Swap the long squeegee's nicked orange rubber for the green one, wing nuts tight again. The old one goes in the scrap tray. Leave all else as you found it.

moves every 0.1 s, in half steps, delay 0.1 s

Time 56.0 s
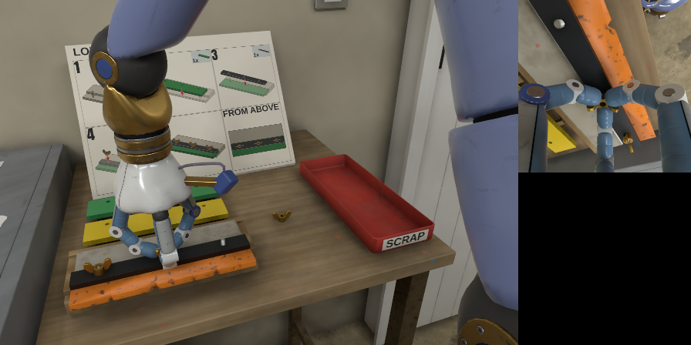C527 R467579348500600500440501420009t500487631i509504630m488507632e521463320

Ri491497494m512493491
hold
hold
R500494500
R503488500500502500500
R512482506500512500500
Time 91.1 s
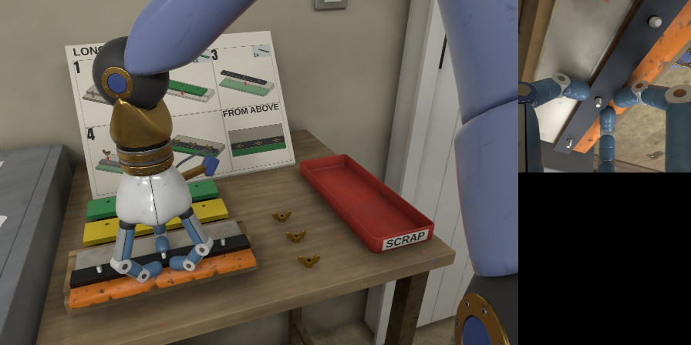C527 R467582347500600499531499405021t500474631i510511628m490511629e532473334

Rt500519491i493487495m508486493
Ri495487496m506485494
Rt500519490i495486494m506485492
R500506500
Rt500519488i496486493m505484491
R501504502
hold
Ri497485494m504483492
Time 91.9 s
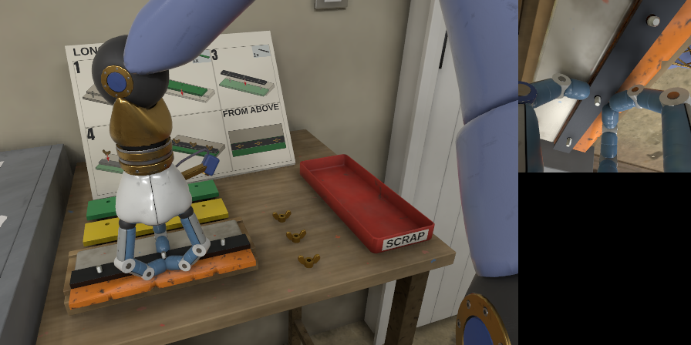C527 R467582347500600499531499405018t500474632i507510628m494510629e532473334

hold
Rt500519487i498485494m503483492
hold
Ri499485495m502482493
hold
Rt500520487i500485496m501482493
hold
Rt500520486i501484496m500482493
R501502502
R501498502
R500492500i503484497m499482494
R500482500
R500476500
R500476500
R500478500
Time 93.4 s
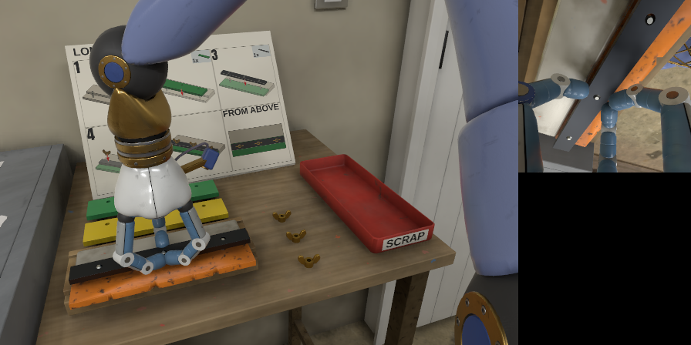C527 R467578346500600499531499405018t500473633i508510629m494509630e533471332

R500484500
Rt500521485
hold
hold
R498500511497500500500
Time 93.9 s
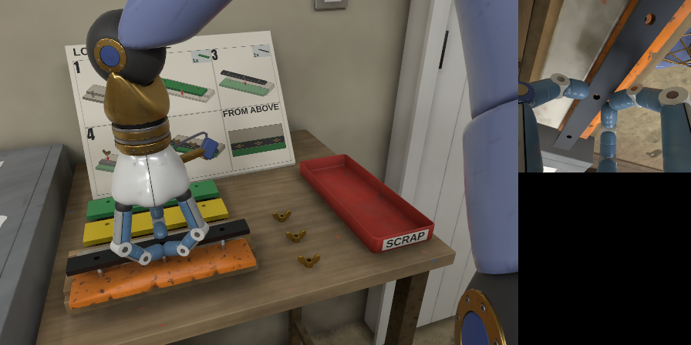C527 R467576346500600499530499405018t500473633i508509629m494509630e534470332

R492500523
R488502537498500501500
R482502546497500502500
R483506548
R487512542498500501500t500521484
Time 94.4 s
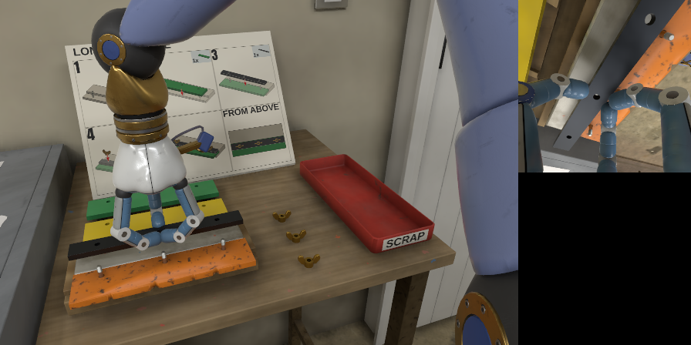C527 R464577355500600496530496405018t500473632i508509629m494509630e533474336

R492518526
R497522510t500517488i500490497m501489495
R501518502501500502500t500506497i500497499m500497499
R502510499t500500501i501500500m499500500
R502504499t500499502i501500500m499500500
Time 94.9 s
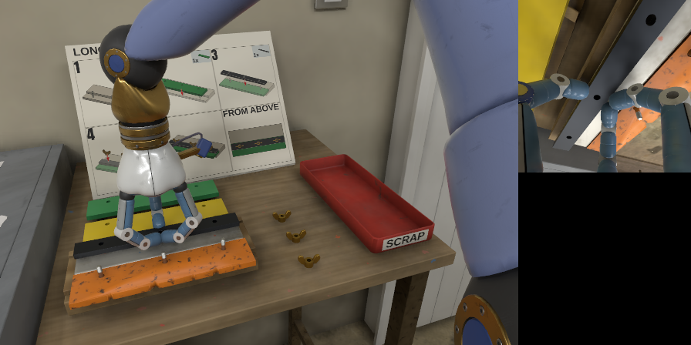C527 R463581359499600495531496405018t500473632i508510630m493510630e531479340

Rt500498504i502501500m498501500
R500500500t500499503i503501500m497501500
Rt500498504i504502500m496502500
hold
Ri506502501m494502501
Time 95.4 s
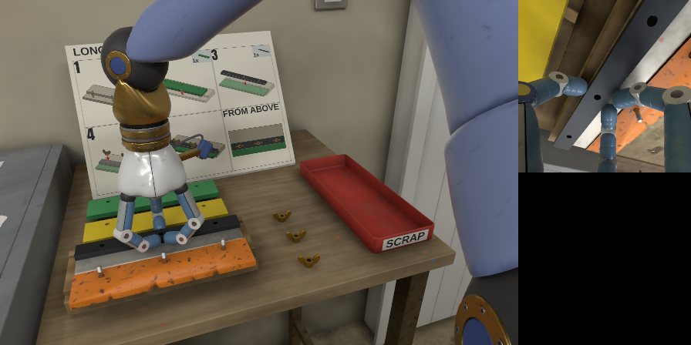C527 R463582359499600496531496405026t500470638i512512629m490512630e531480341

Rt500496500i512504502m488503502
Rt500497498i512503502m487503502
Rt500498497i509502502
R500498500t500501496m494501501
R500492500t500502496i502500501
